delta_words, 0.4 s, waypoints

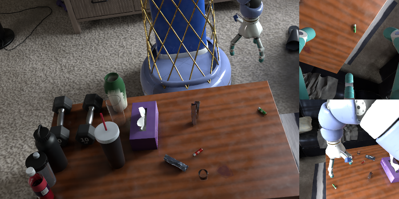R 257 1057 1271, 0 100 0, 100 0 -1, 123, tips 0 -69 147, 60 35 147, -60 35 147. Camera 1404, -11 71 70, 99 15 0

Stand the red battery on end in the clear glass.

R left 72 up 17 near 79 cw 6 close 27t500510500i488493500m512493500
